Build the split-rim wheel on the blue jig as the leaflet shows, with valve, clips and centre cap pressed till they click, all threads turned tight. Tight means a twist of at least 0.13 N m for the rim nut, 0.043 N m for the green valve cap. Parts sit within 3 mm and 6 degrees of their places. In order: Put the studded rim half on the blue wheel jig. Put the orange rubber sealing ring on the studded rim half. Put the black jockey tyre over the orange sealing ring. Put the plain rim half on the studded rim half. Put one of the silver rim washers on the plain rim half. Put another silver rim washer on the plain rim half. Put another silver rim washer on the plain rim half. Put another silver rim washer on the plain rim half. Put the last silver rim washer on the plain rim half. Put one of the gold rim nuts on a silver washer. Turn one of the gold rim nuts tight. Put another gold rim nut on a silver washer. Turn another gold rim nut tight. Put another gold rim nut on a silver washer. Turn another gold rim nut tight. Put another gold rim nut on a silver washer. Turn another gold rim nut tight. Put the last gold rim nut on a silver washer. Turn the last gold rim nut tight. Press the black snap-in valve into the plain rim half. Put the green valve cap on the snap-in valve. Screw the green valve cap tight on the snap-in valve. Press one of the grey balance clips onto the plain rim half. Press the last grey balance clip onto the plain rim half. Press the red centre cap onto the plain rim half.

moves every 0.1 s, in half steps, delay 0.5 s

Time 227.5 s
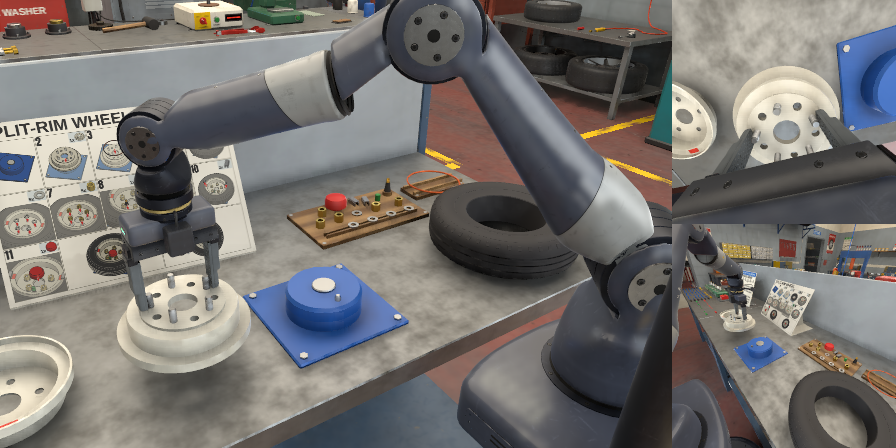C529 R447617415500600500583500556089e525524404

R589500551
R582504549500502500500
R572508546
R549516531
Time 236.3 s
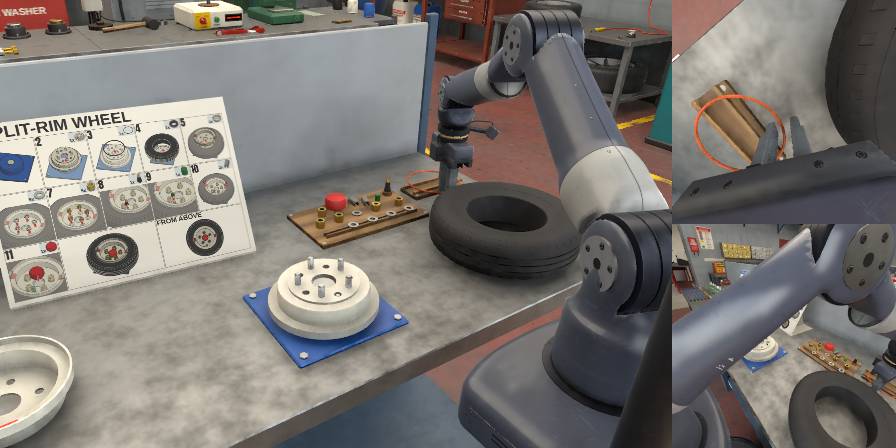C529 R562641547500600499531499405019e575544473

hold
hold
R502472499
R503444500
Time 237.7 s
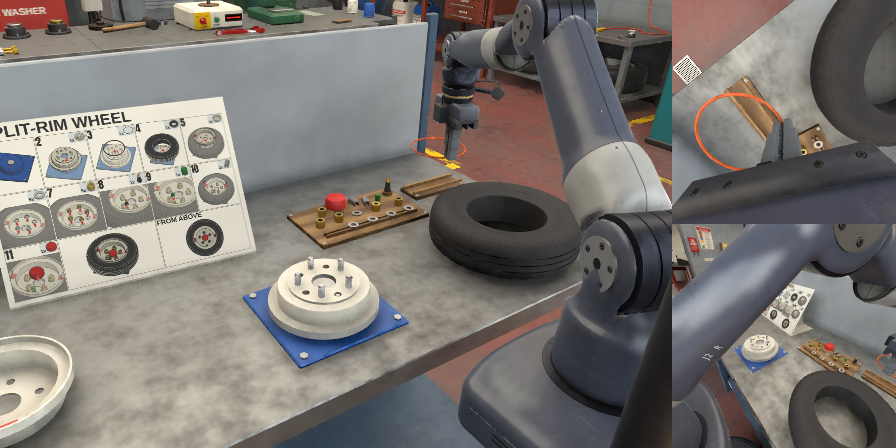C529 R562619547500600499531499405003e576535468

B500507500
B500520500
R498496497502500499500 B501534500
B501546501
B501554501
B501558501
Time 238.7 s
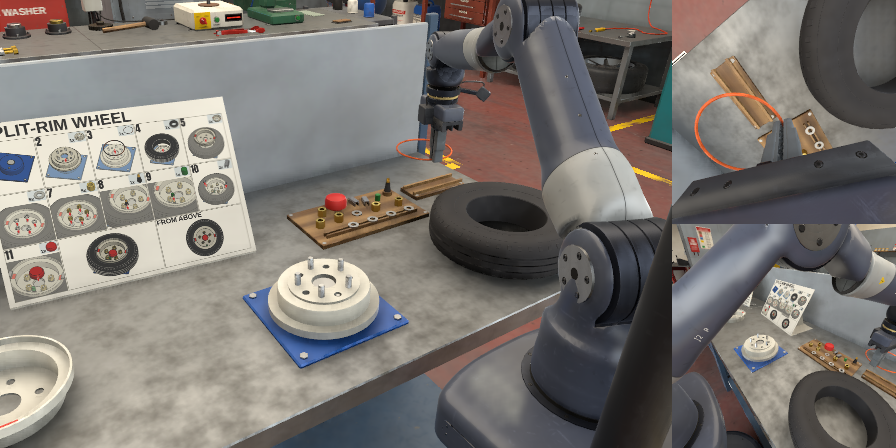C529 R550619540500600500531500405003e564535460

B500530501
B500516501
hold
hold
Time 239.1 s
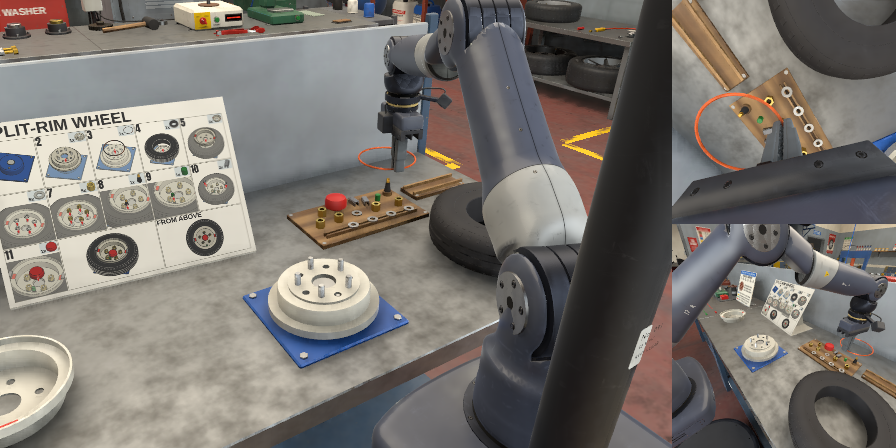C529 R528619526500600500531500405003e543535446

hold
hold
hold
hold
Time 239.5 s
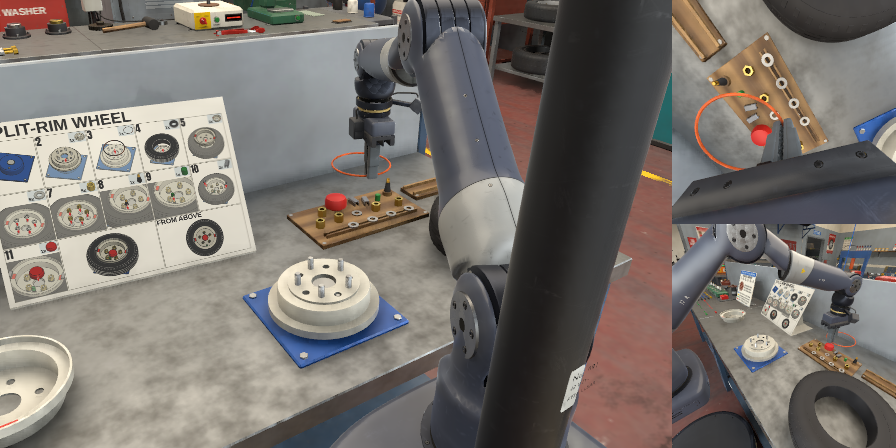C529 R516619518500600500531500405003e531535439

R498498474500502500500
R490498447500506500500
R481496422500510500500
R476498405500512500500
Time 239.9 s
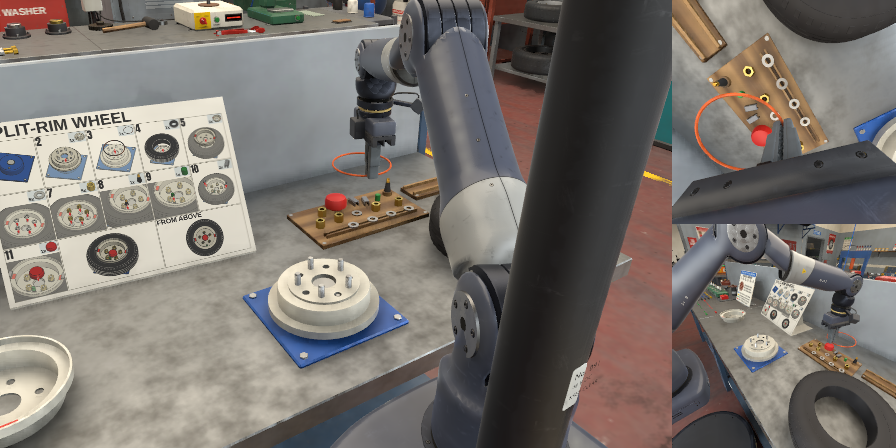C529 R517619519500600500531500405003e532535439

R474498396500512500500
R476500392500510500500
R476500395498510501500
R477500397498512501500
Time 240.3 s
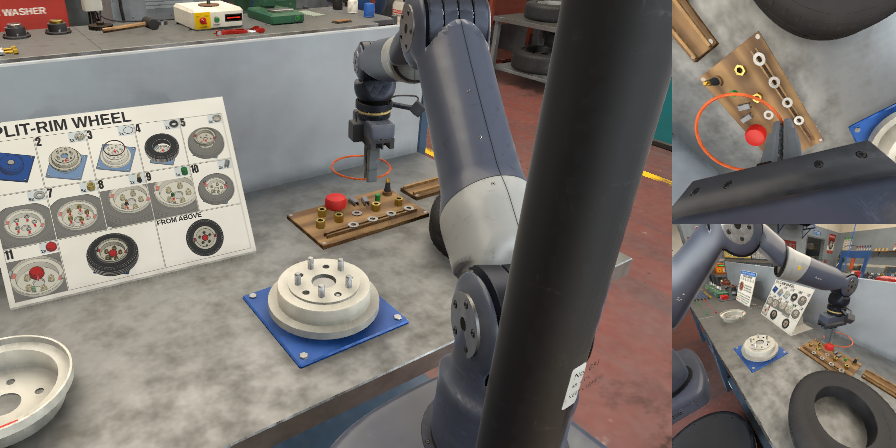C529 R516619514500600500529500404003e531531435

R479498396498512501500
R479496396500512500500
R477498397500512500500
R474500399498512501500
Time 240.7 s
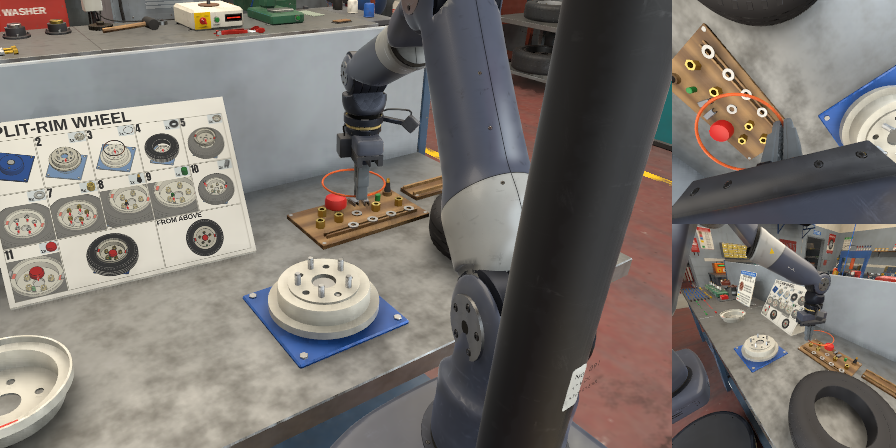C529 R510619492500600500521500402003e530518421

R475500401498512501500
R478500408498510501500
R479502413498510501500
R480504417497510500500
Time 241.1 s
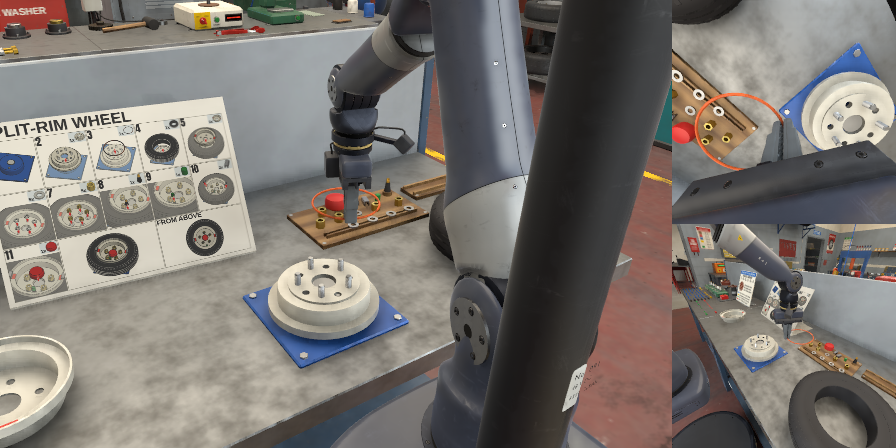C529 R505619469500600500512500401003e529509407

R481506419499510498500
R481508424500510500500
R485512441
R491514462498504501500
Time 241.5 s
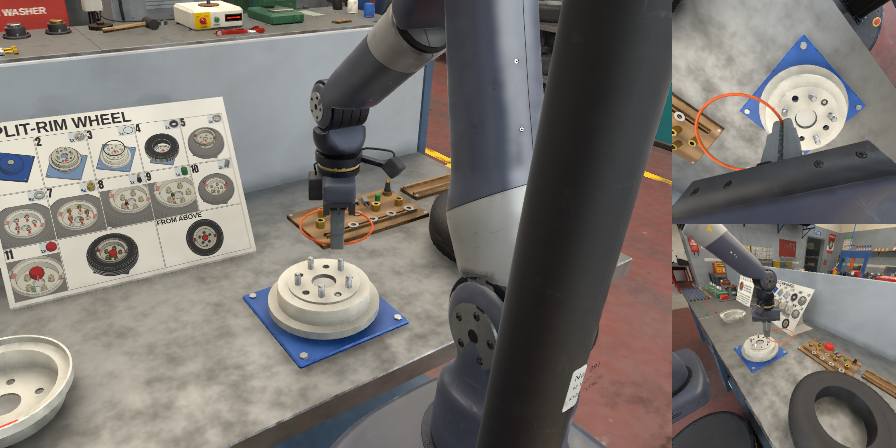C529 R499619448500600500503500400003e530503394

R497510482
hold
hold
hold
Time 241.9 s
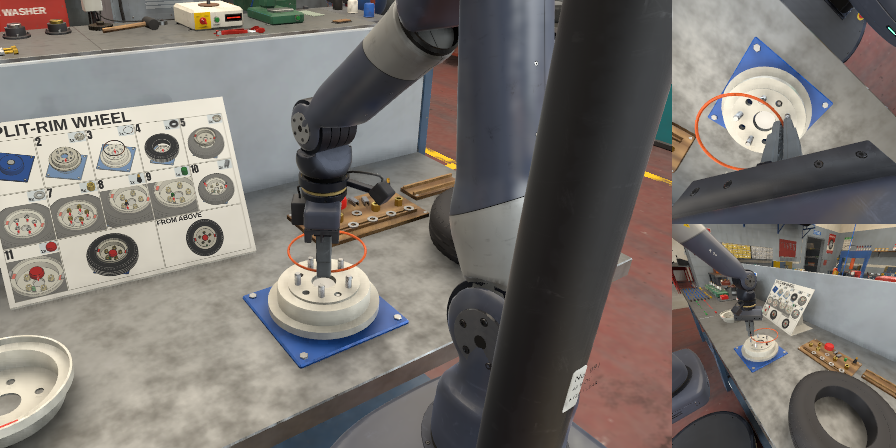C529 R495621431500600500496500400003e530501385

hold
hold
R501500502
hold
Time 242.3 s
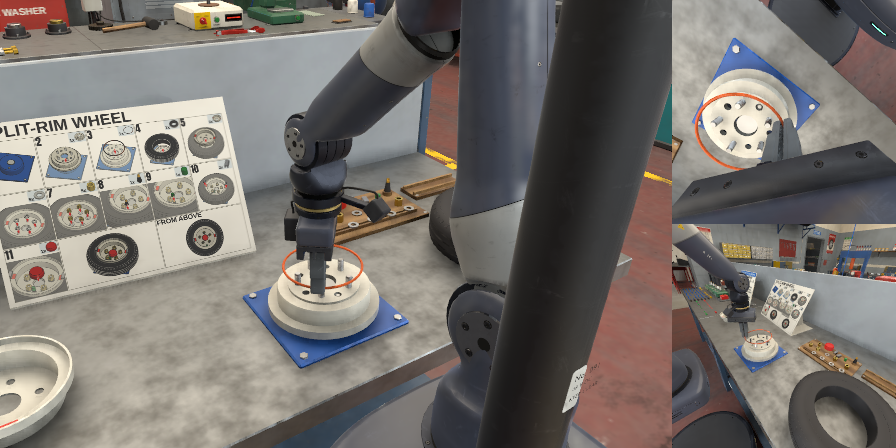C529 R493623425500600500494500400003e530501384

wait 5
R501510502498500501500
R502518503496500501500
R504520505496500501500
R502518503497500500500
R501520502
R502520499
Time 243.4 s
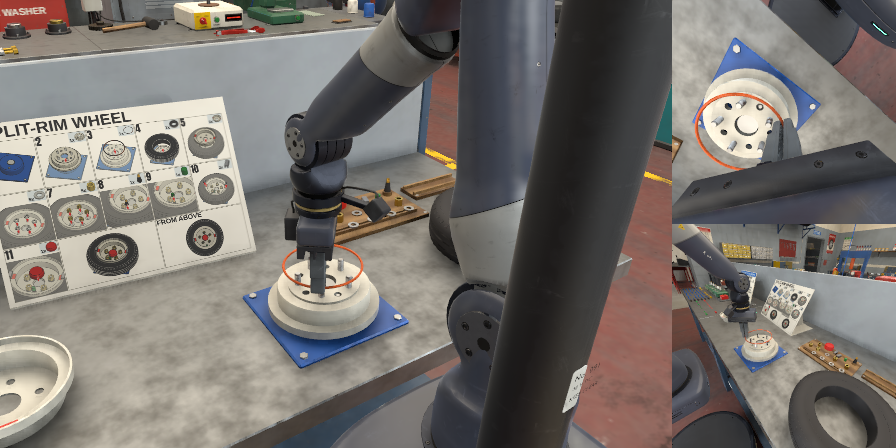C529 R493623426500600500494500400003e530501384

R502514499
hold
hold
hold
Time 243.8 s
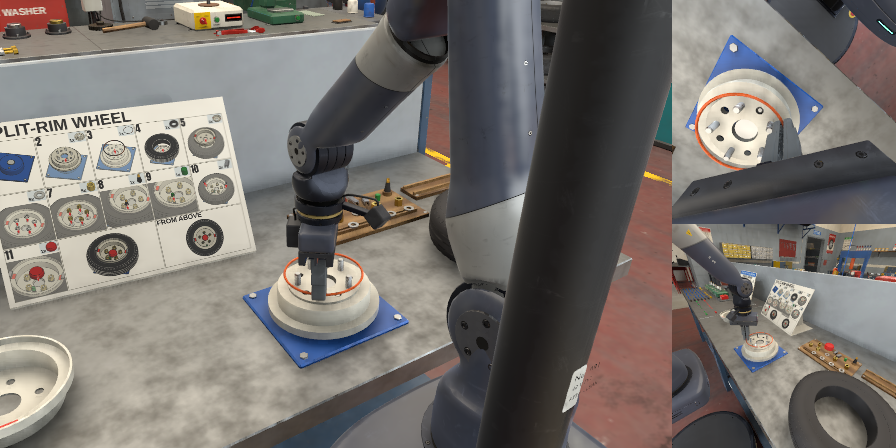C529 R494627426500600497494497400003e527502388

R502498499498500501514
R502498499498500501507
hold
hold
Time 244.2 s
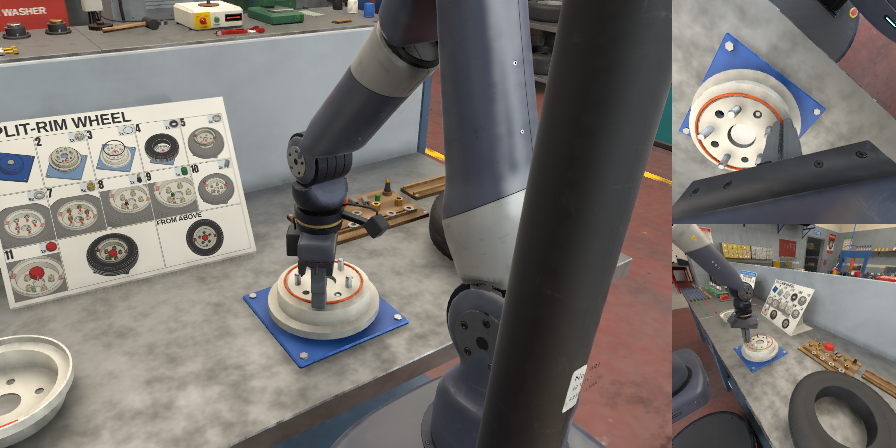C529 R494630426500600497494497400003e525503390

hold
hold
R503476500
R506454501500500500503
R517452510
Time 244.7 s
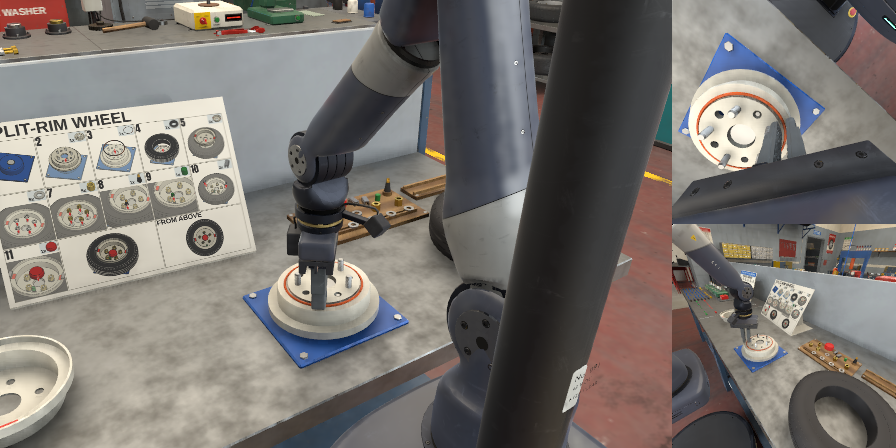C529 R494630426499600496494496400010e526503390

R532464519502498499511
R556474528502496499500
R579480535500496500510
R591486541500496500500
R593492547502494499510
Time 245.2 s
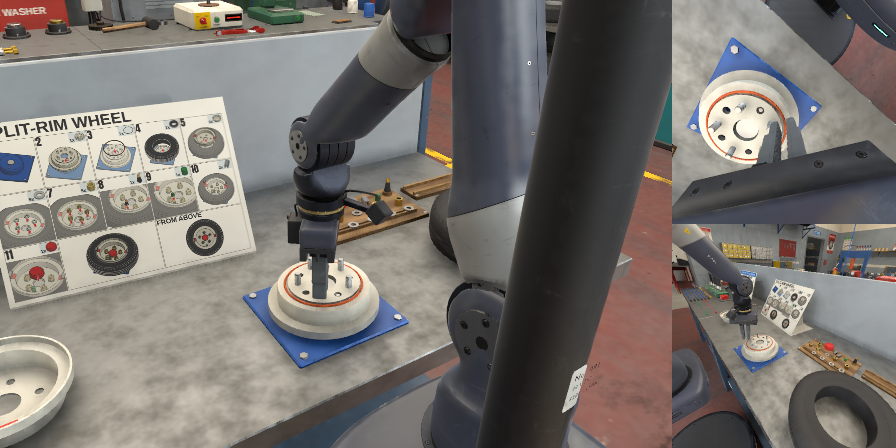C529 R495623427499600496494496400013e530501385

R592494548502494499500
R593494547502494499509
R593498547502494499500
R593500550502496499509
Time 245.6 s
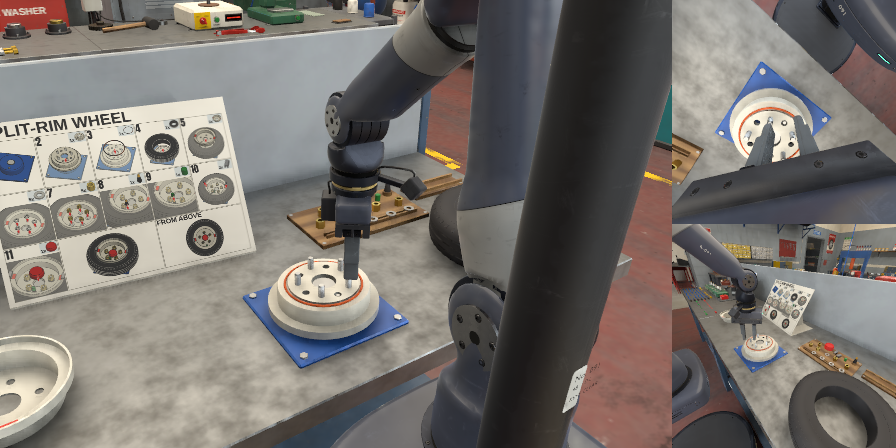C529 R508618433499600496496496400031e535500383

R595502549502496499500
R598500546502494499509
R595500546502494499500
R591500547502496499509
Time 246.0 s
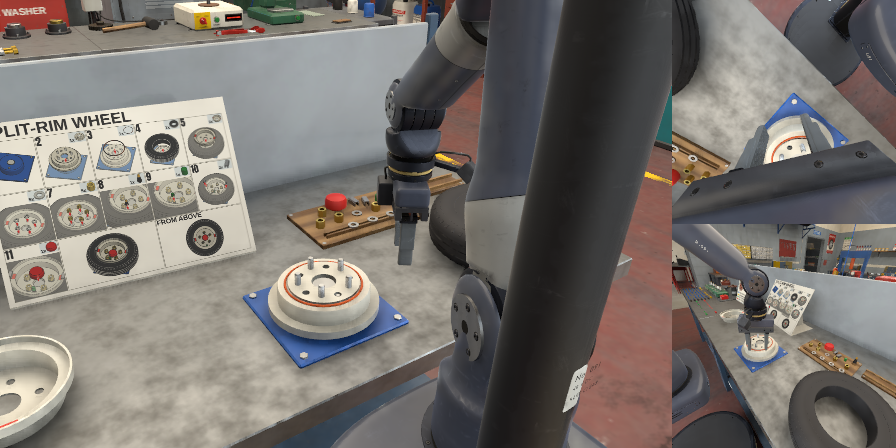C529 R528617443499600497501497400049e541500384

R588504546502496499500
R585506543503494498508
R580504543
R575504543502496499506
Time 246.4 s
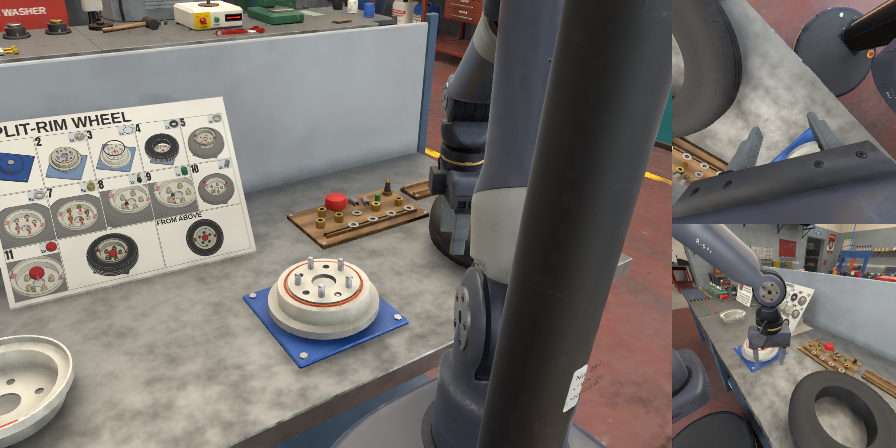C529 R548617453499600498504498400066e545501391

R573506540502496499500
R568508534502496499503
R554512525
R536516515
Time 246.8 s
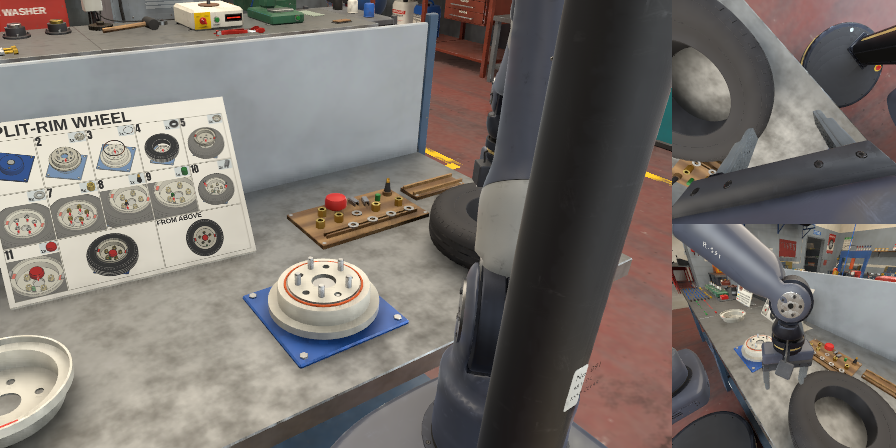C529 R567618463499600499508499400083e552504399

R518510507
hold
R500500500500498500500
R499500498
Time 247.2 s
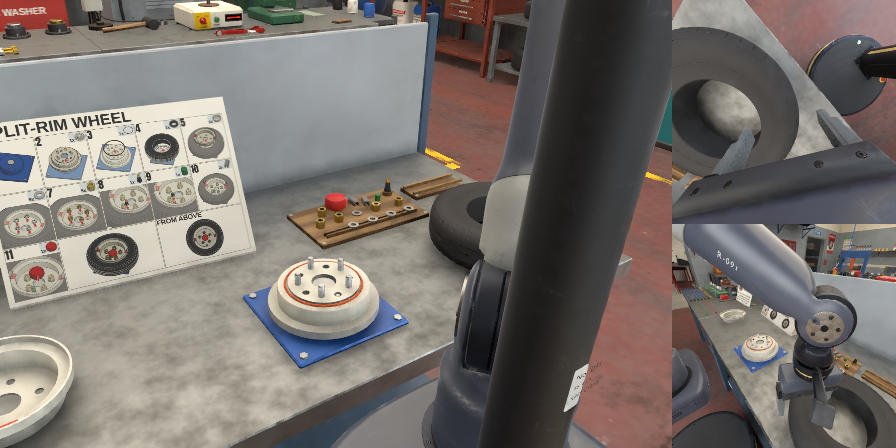C529 R583619471499600500511500401092e559508407

hold
hold
hold
hold
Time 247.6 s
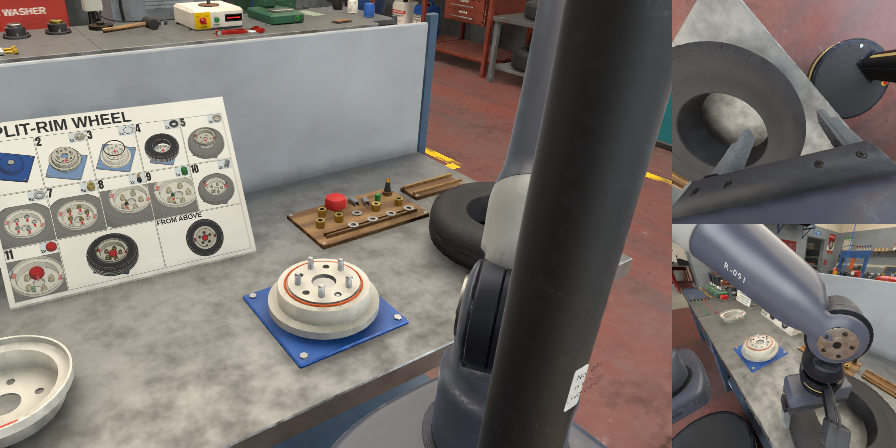C529 R586621472499600500511500401092e562511410

R499498498
hold
hold
R499500498
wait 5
R496516498
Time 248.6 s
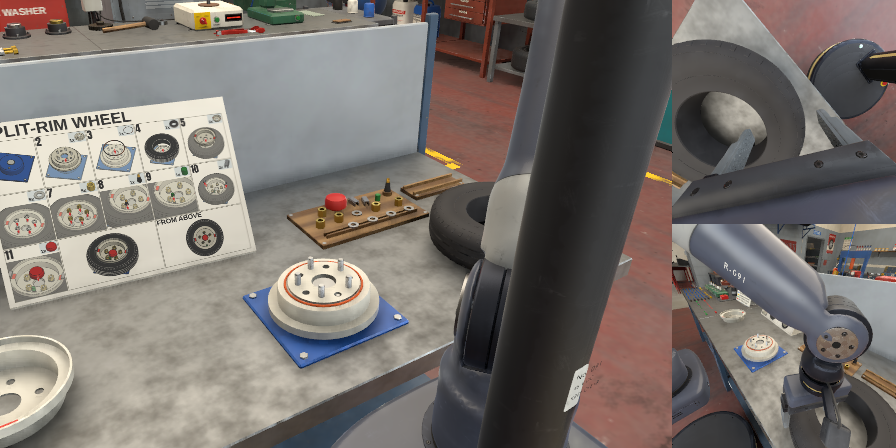C529 R586621472499600500512500401092e562511410

R492534499
R496544501
R500546500
R502544499
R500540500
R498536501
R497532500
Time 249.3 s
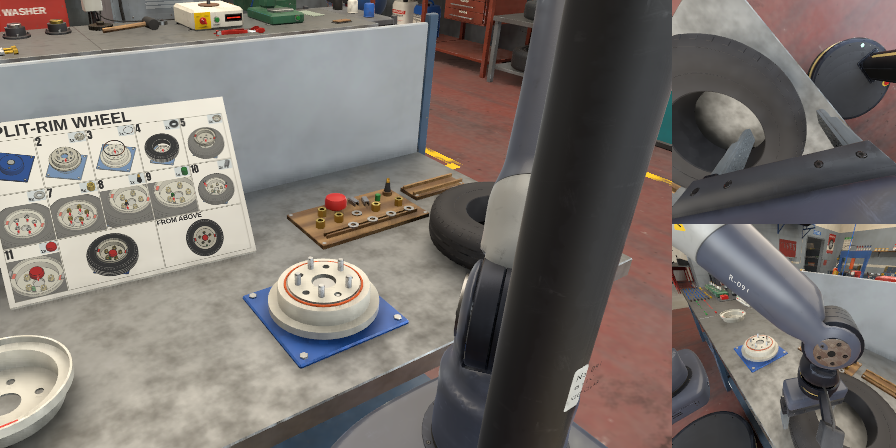C529 R585626472499600500512500401092e562512412

R497518500
hold
hold
R502498499502502499460
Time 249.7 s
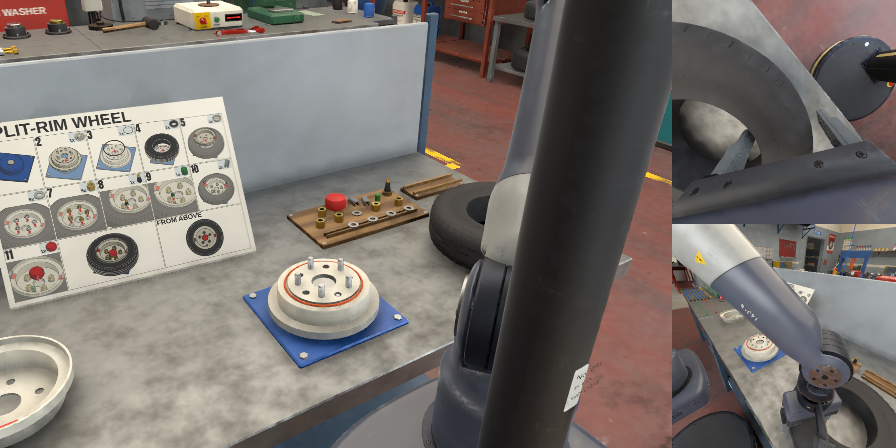C529 R585637472499600499512500401092e565516418

R502498499502502499460
R499498498500500500460
R499498498500498500460
R500500500500500500460
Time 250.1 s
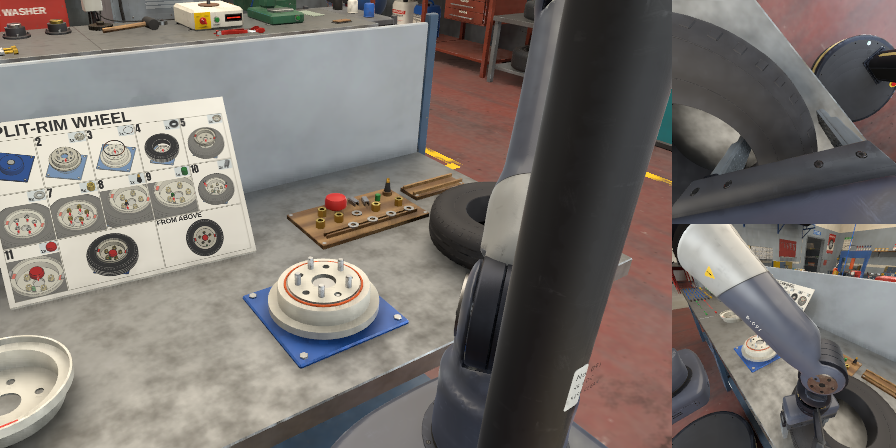C529 R585639473499600500512500401092e565518420

R500500500500500500490
R500500500500500500490
R500500500500500500490
hold
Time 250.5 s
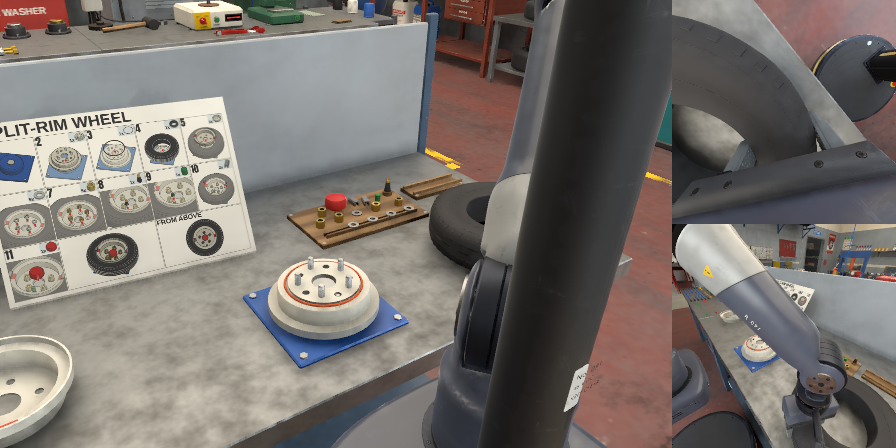C529 R585639472500600500511500401067e565517419

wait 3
R500494500
R500486500
R500472500
R500460500
R497448500
R493438498
R482426489
R467426480
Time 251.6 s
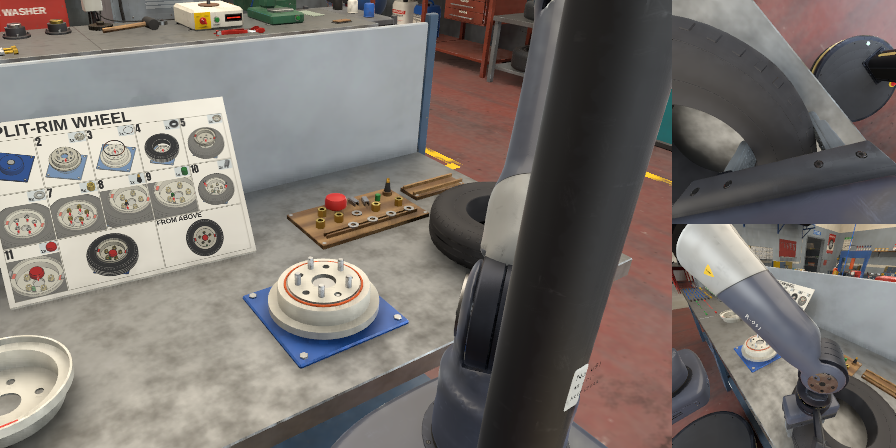C529 R585638472500600499511499401067e565517419

R450438467
R436448458
R423454451
R413460445
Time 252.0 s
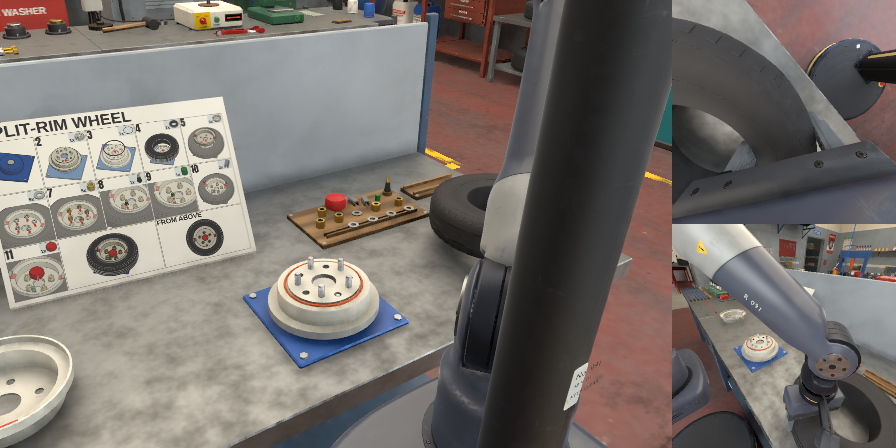C529 R584628471500600496511496401067e561512412

R408468442
R408474442
R407482443
R407488443
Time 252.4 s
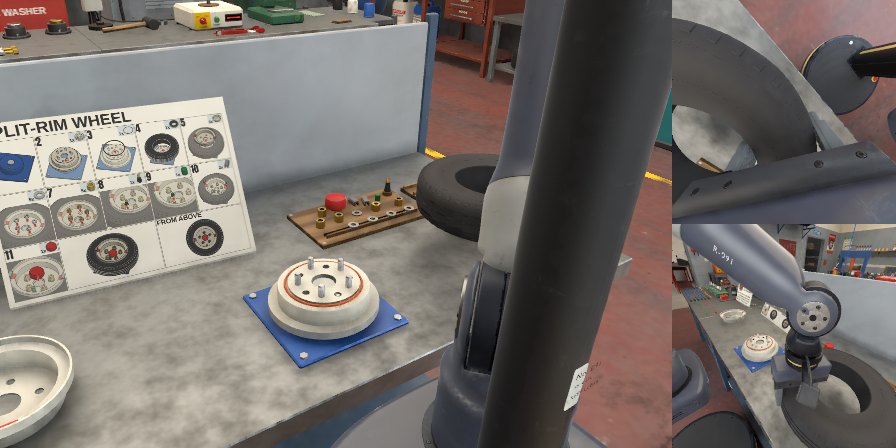C529 R574617465500600496511496401067e555506403

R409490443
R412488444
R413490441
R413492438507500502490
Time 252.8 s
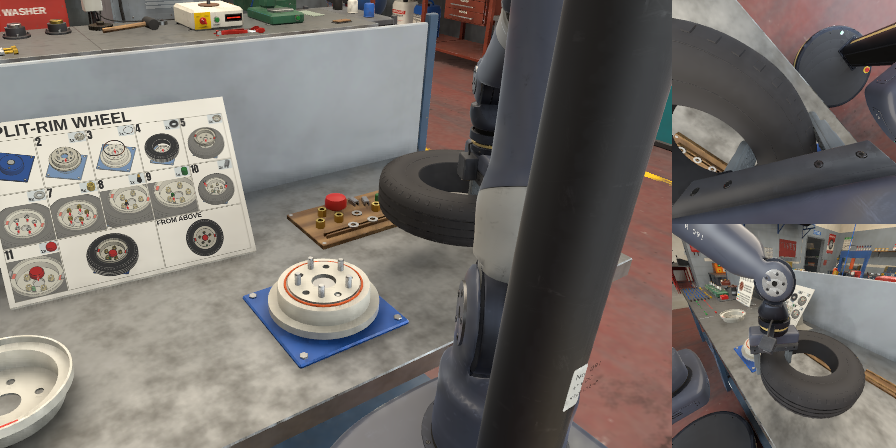C529 R555611452501600496511496401067e547500388

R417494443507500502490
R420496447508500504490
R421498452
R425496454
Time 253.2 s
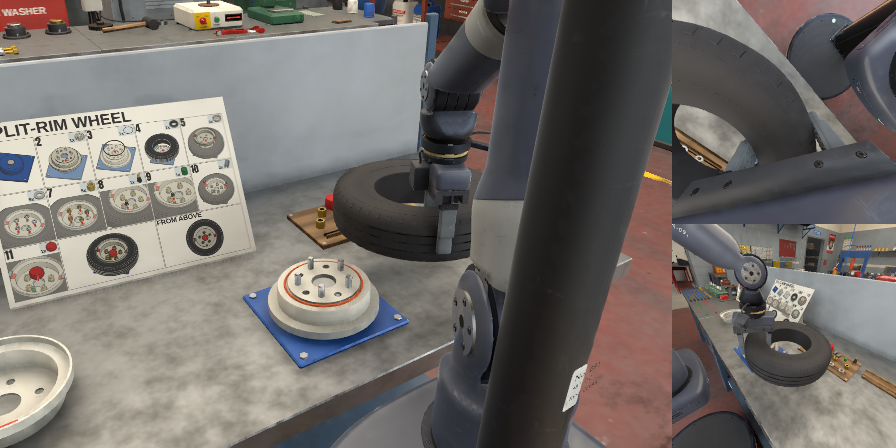C529 R535610440501600497511497401069e544498376

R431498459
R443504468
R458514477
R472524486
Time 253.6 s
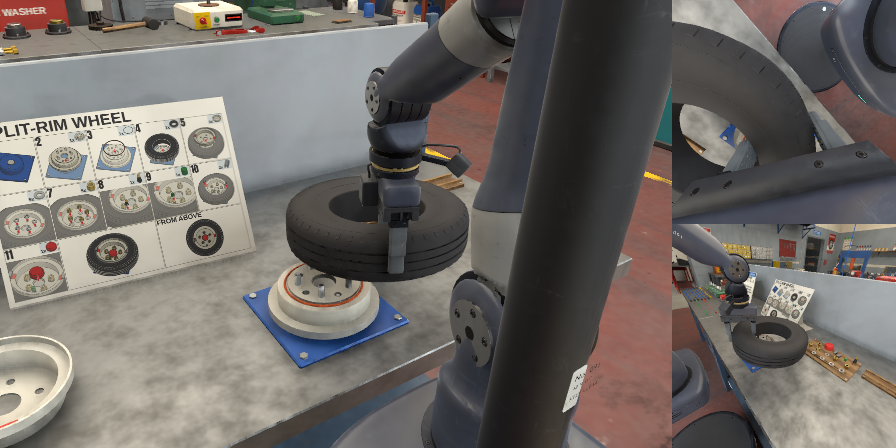C529 R515610425501600497511497401069e544498369

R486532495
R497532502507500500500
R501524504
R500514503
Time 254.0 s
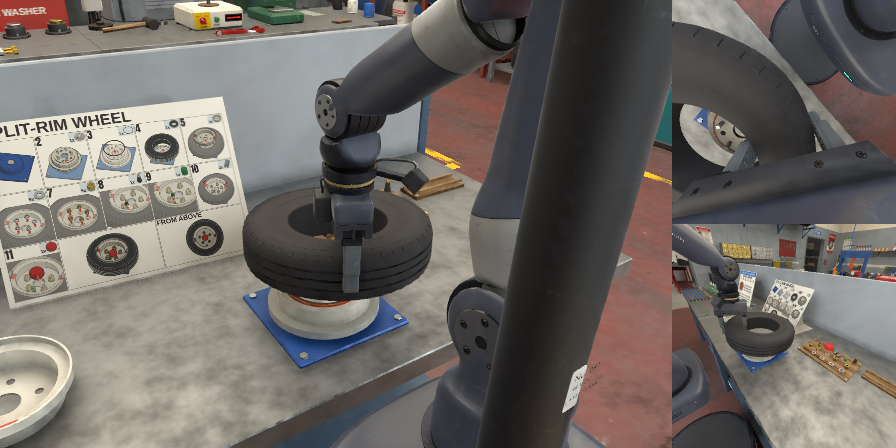C529 R502612417500600497511497401069e543498369

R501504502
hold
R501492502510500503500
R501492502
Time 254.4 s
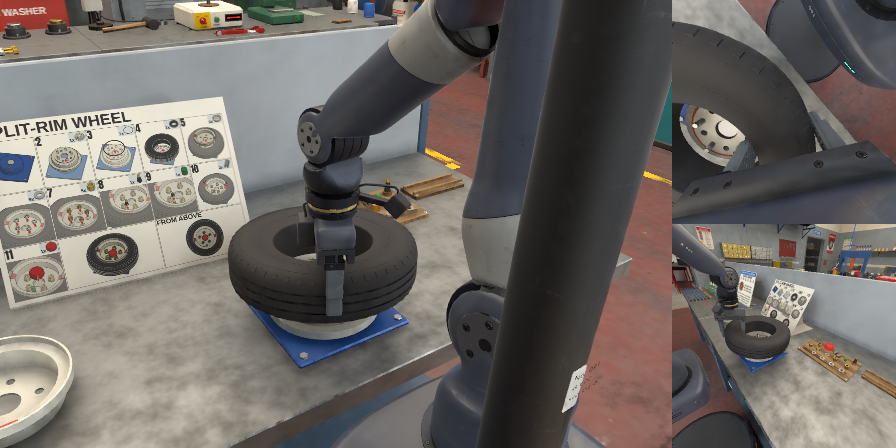C529 R498619415500600496511496401069e537499375

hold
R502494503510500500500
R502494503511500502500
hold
